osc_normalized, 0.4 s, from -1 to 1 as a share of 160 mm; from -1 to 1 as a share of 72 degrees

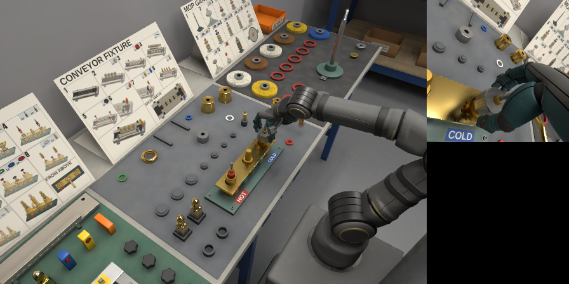R 368 -106 97, -1 0 -100, 91 -42 -1, 43, tips 13 11 105, 20 67 105, 5 67 106. Base. Camera 85 541 779, 41 -56 -72, -81 -59 -1

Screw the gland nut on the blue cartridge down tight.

[0.001, -0.001, 0.000, -0.001, -0.003, 0.663, -0.05, 0.006, 0.005, 0.000, 0.000, 0.000, 0.000, 0.000, 0.000, 0.000, 0.000, 0.000, 0.000]
